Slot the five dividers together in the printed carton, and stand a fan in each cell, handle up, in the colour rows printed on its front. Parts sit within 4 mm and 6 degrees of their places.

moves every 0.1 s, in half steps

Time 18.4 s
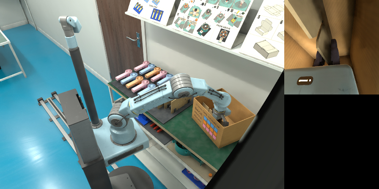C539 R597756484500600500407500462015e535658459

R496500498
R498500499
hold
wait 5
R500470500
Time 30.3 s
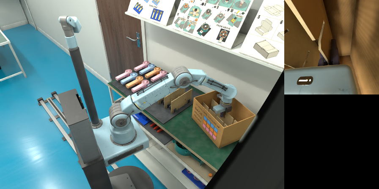C539 R612756501500600500593500538007e540667492

hold
hold
hold
hold
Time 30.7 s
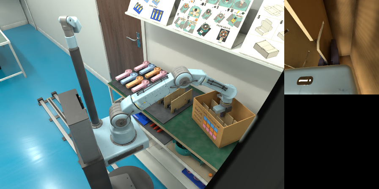C539 R612756501500600500593500538007e540667492

hold
hold
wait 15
R498500499
hold
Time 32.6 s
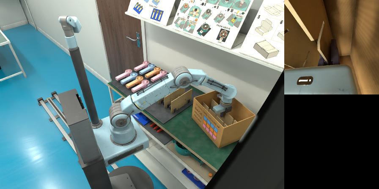C539 R612756501500600500593500538007e540667492

hold
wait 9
R500500500500500500508
hold
hold
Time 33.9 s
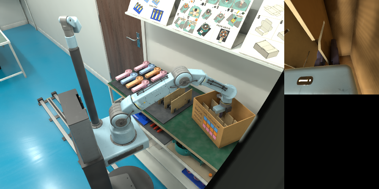C539 R612756501500600500593500538015e540667492

hold
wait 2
R504500502
R505500502
R504500502
